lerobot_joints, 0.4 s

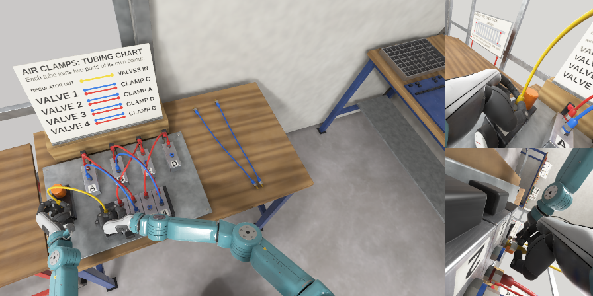R joints 78 -3 -77 53 -156 14 147, 718 137 84, 93 11 -35, -9 99 7, 0, tips 16 36 106, 19 57 107, 7 45 62. L joints 73 26 -61 49 5 -21 132, 823 253 80, 71 -57 -40, -65 -76 -7, 2, tips 19 -34 106, 19 -57 107, 6 -45 63. Torso joints 237. Base. Camera 292 77 1125, 36 -36 -86, -53 -84 12
{"right_j1.pos": 78.3, "right_j2.pos": -3.0, "right_j3.pos": -77.0, "right_j4.pos": 52.6, "right_j5.pos": -155.7, "right_j6.pos": 14.0, "right_j7.pos": 146.7, "right_grip.pos": 0, "right_thumb_x.pos": 15.6, "right_thumb_y.pos": 35.8, "right_thumb_z.pos": 105.8, "right_index_x.pos": 19.1, "right_index_y.pos": 57.3, "right_index_z.pos": 107.4, "right_middle_x.pos": 6.7, "right_middle_y.pos": 44.8, "right_middle_z.pos": 62.4, "left_j1.pos": 72.9, "left_j2.pos": 26.3, "left_j3.pos": -61.1, "left_j4.pos": 49.3, "left_j5.pos": 5.3, "left_j6.pos": -20.7, "left_j7.pos": 131.5, "left_grip.pos": 2, "left_thumb_x.pos": 19.3, "left_thumb_y.pos": -34.4, "left_thumb_z.pos": 106.1, "left_index_x.pos": 19.0, "left_index_y.pos": -57.1, "left_index_z.pos": 107.3, "left_middle_x.pos": 6.4, "left_middle_y.pos": -45.3, "left_middle_z.pos": 62.6, "t1.pos": 236.9, "forward.pos": 0.0, "left.pos": 0.0, "turn_left.pos": 0.0}

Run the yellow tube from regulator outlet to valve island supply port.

{"right_j1.pos": 77.8, "right_j2.pos": -3.7, "right_j3.pos": -77.4, "right_j4.pos": 50.2, "right_j5.pos": -155.3, "right_j6.pos": 12.3, "right_j7.pos": 146.1, "right_grip.pos": 0, "right_thumb_x.pos": 20.1, "right_thumb_y.pos": 55.1, "right_thumb_z.pos": 94.7, "right_index_x.pos": 22.2, "right_index_y.pos": 38.9, "right_index_z.pos": 95.3, "right_middle_x.pos": 6.7, "right_middle_y.pos": 44.8, "right_middle_z.pos": 62.5, "left_j1.pos": 72.2, "left_j2.pos": 24.9, "left_j3.pos": -60.4, "left_j4.pos": 46.5, "left_j5.pos": 3.8, "left_j6.pos": -19.1, "left_j7.pos": 131.9, "left_grip.pos": 0, "left_thumb_x.pos": 20.1, "left_thumb_y.pos": -52.2, "left_thumb_z.pos": 96.1, "left_index_x.pos": 22.4, "left_index_y.pos": -39.0, "left_index_z.pos": 94.4, "left_middle_x.pos": 6.5, "left_middle_y.pos": -45.2, "left_middle_z.pos": 62.7, "t1.pos": 236.3, "forward.pos": 0.0, "left.pos": -0.1, "turn_left.pos": 0.0}
